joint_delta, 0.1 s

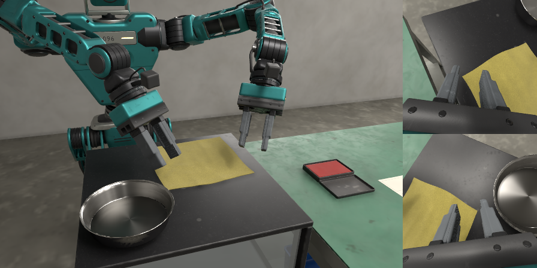R joints 111 -1 -129 60 -53 36 8, 630 70 952, 42 40 -82, 65 -76 -4, 36. L joints 113 47 -125 79 -60 42 -14, 619 260 950, 45 -35 -82, -56 -83 5, 36. Torso joints 142. Camera 1145 -12 1236, -87 26 -41, 28 96 0

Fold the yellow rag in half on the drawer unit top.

R491499498500488492522500 L497498493502494489517500
